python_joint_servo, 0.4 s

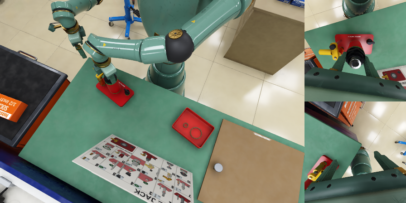R joints 21 35 -14 113 149 164 -10, 390 -311 132, 0 0 -100, -60 -80 0, 110. L joints 92 -4 -109 71 121 -86 83, 447 -68 154, 0 0 -100, 28 96 0, 51. Torso joints 460. Base. Camera 660 321 853, -30 -21 -93, -58 81 1
right.servo_j([0.371, 0.611, -0.246, 1.975, 2.598, 2.864, -0.171])
right.gripper.move(0.110)
left.servo_j([1.606, -0.077, -1.897, 1.240, 2.103, -1.495, 1.452])
left.gripper.move(0.051)
torso.move(0.460)
base.move(0.000, 0.000, 0.000)

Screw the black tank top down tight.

right.servo_j([0.373, 0.615, -0.249, 1.980, 2.599, 2.869, -0.169])
left.servo_j([1.561, -0.060, -1.827, 1.250, 2.058, -1.564, 0.915])
left.gripper.move(0.042)
torso.move(0.459)
